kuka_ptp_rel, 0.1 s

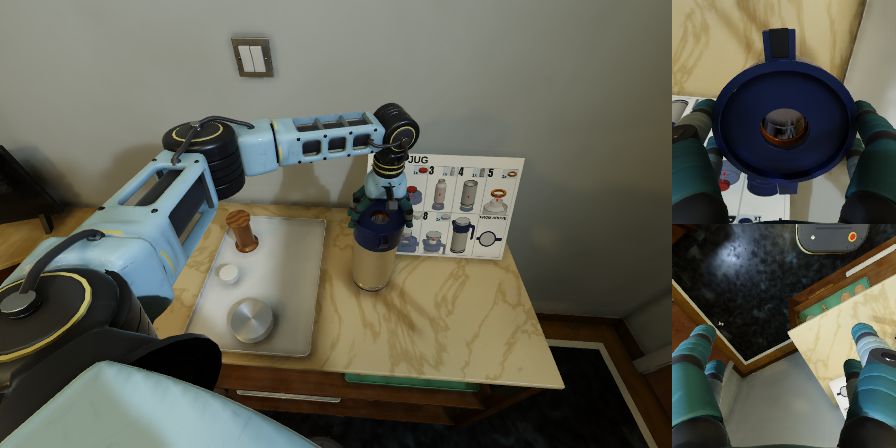R joints -7 115 22 124 118 -86 -50, 365 -303 419, 0 0 -100, 0 100 0, 112, tips 19 -66 131, 19 66 131, -19 66 131, -19 -66 131. L joints 80 39 -85 78 -97 87 163, 555 218 249, 0 0 -100, -56 83 0, 112, tips 18 65 131, 19 -64 131, -19 -64 132, -19 66 131. Torso joints 796. Base. Head 34 48. Camera 119 44 735, 55 38 -74, 56 -83 0

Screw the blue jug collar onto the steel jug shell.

R: PTP_REL {A1 -0.08, A2 0.06, A3 0.04, A4 -0.05, A5 0.02, A6 0.04, A7 -0.02}
L: PTP_REL {A1 -0.10, A2 -0.05, A3 -0.04, A4 -0.12, A5 -0.05, A6 -0.12, A7 -0.06}
L: GRIP(97.3)
